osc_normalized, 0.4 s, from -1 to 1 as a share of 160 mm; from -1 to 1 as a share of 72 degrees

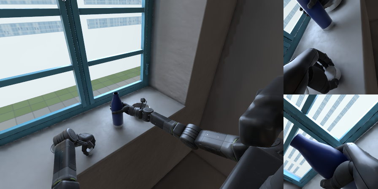R 747 -120 138, 35 94 0, 94 -35 0, 50, tips 15 8 125, 21 75 125, 4 70 125, -12 75 121, -28 98 106. L 648 99 24, 0 0 -100, -55 83 0, 32, tips 15 -23 124, 21 -70 126, 4 -70 125, -12 -63 122, -28 -65 109. Camera 63 248 726, 63 -56 -53, -65 -76 2

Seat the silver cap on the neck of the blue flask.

[-0.039, 0.058, 0.091, 0.001, 0.001, -0.007, 0.28, 0.000, 0.000, 0.000, 0.000, 0.000, 0.000, 0.000, 0.000, 0.000, 0.000, 0.000, 0.000, 0.000, 0.000, 0.000, -0.040, 0.002, 0.317, 0.001, 0.002, 0.122, 0.64, 0.000, 0.000, 0.000, 0.000, 0.000, 0.000, 0.000, 0.000, 0.000, 0.000, 0.000, 0.000, 0.000, 0.000, 0.000]
